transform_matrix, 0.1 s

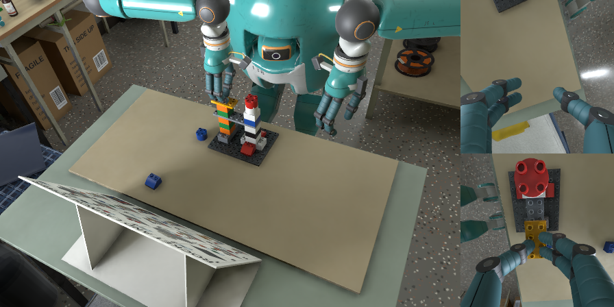R 388 -48 165, 0 0 -100, 99 -11 0, 5, tips 0 -12 146, 12 10 147, -12 10 147. L 435 248 202, 0 0 -100, -87 50 0, 43, tips 0 31 145, 12 -29 147, -12 -29 147. Base. Camera 1056 305 784, -59 -31 -75, -38 92 -8
right matrix: 0.111 0.994 0.000 0.388 0.994 -0.111 0.001 -0.048 0.001 0.000 -1.000 0.165; gripper: 0.005; thumb: 0.000 -0.012 0.146; index: 0.012 0.010 0.147; middle: -0.012 0.010 0.147
left matrix: -0.497 -0.868 -0.003 0.435 -0.868 0.497 0.000 0.248 0.001 0.002 -1.000 0.202; gripper: 0.043; thumb: 0.000 0.031 0.145; index: 0.012 -0.029 0.147; middle: -0.012 -0.029 0.147
base: 0.000 0.000 0.000

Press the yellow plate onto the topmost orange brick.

right matrix: 0.111 0.994 0.001 0.388 0.994 -0.111 0.000 -0.047 0.001 0.001 -1.000 0.169; gripper: 0.007; thumb: 0.000 -0.013 0.146
left index: 0.012 -0.029 0.146
